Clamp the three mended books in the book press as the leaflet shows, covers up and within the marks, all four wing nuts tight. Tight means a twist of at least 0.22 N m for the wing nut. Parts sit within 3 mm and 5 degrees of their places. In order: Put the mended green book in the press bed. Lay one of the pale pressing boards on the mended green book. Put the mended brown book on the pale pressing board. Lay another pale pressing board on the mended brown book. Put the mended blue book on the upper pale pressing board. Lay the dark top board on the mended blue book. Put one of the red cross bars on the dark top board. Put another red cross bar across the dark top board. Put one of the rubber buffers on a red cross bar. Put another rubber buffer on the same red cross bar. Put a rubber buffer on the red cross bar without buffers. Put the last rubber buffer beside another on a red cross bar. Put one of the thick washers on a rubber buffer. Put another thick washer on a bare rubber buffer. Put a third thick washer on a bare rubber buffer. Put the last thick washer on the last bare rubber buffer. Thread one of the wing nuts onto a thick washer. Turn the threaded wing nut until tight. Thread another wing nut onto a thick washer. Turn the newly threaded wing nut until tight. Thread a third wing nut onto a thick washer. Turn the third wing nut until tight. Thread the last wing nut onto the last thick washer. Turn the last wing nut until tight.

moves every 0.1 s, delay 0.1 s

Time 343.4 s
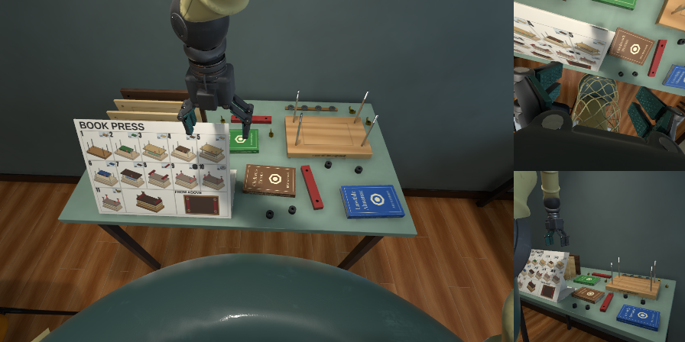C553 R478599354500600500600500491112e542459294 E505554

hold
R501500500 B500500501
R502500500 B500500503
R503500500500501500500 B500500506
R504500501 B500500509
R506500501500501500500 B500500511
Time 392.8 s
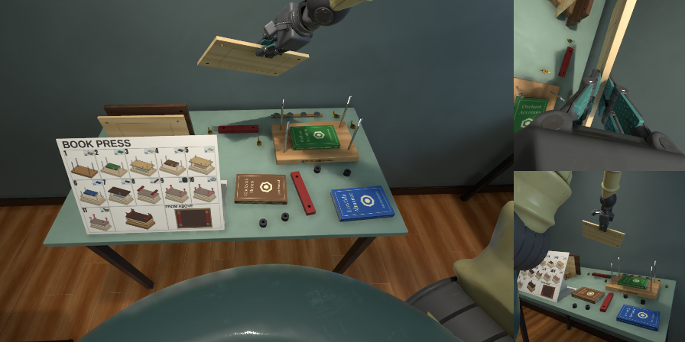C552 R508582422450566557495433574009e592468315 E486552

R528508502512501500500e434480491
R530512502512502500500
R529516501513503500500
R526517500513504499500
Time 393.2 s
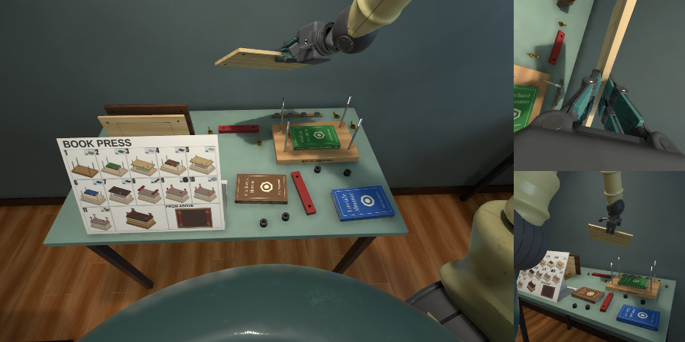C552 R521586422450553568497420560009e568459312 E486552

R523518498513505498500
R522519497513506498500
R522519497513506498500
R520518496512506498500
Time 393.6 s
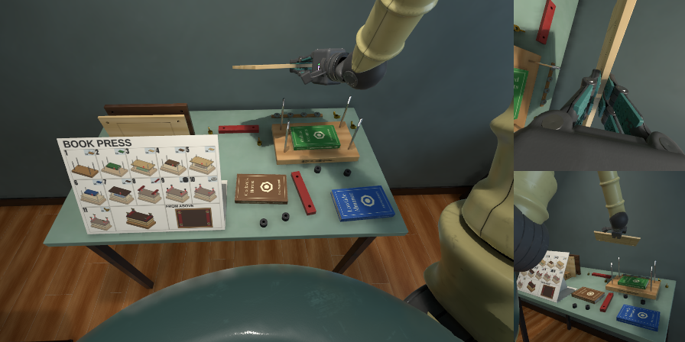C552 R532594422457540581498410543009e551463320 E486552

R519518494512507498500
R519519492512507498500
R519521491511508498500
R520521490510509499500
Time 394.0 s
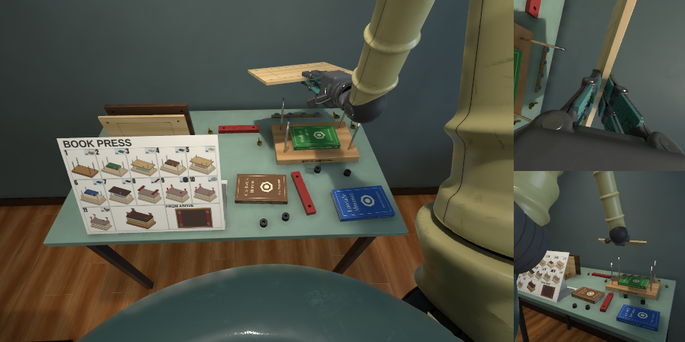C552 R541602419467525591498403526009e544471332 E486552

R520522487510509500500e505530534
R519522486510510500500e509533535
R518522488510510499500e508536534
R517522488510509499500e508538533
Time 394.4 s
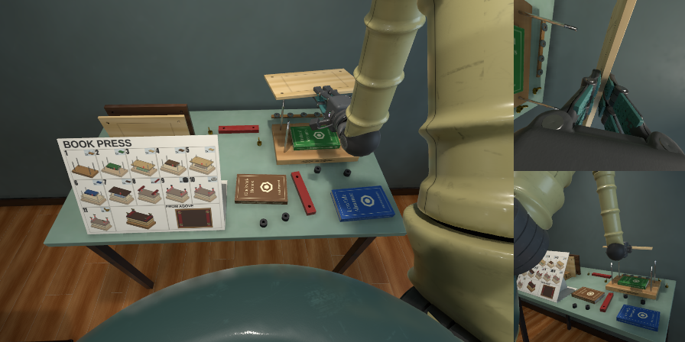C552 R550612413482511598500401512009e544484346 E486552

R516522488508509500500
R511525492506506500500
R505526496
R502521499
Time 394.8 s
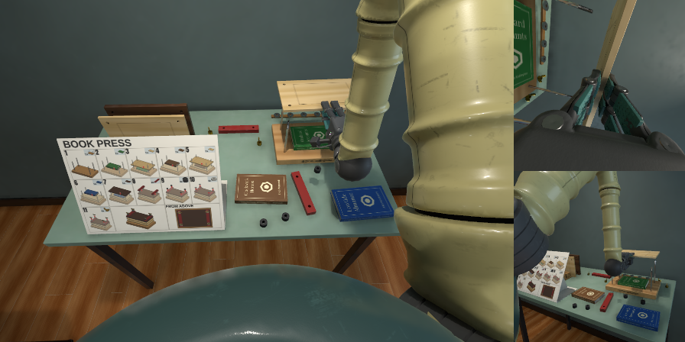C552 R556623409493501600500400501009e547500359 E486552

R500513499501500500500
R500505498
hold
R499499500
